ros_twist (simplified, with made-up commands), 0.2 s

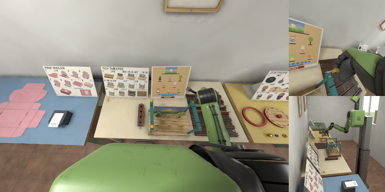R 449 -341 1089, 7 -2 -100, 72 -69 7, 13, tips 15 33 124, 25 59 125, 6 62 125, -10 43 56. Base. Camera 117 2 1655, 51 2 -86, 3 -100 0

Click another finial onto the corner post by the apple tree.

twist: {linear: {x: 0.001, y: 0.000, z: -0.098}, angular: {x: 0.00, y: 0.00, z: 0.00}}
gripper: {position: 0.000}
thumb: {thumb_x: 0.007, thumb_y: -0.001, thumb_z: 0.000}
index: {index_x: 0.000, index_y: 0.000, index_z: 0.000}
middle: {middle_x: 0.000, middle_y: 0.000, middle_z: 0.000}
ring: {ring_x: 0.000, ring_y: 0.000, ring_z: 0.000}
cmd_vel: {linear: {x: 0.000, y: 0.000}, angular: {z: 0.00}}
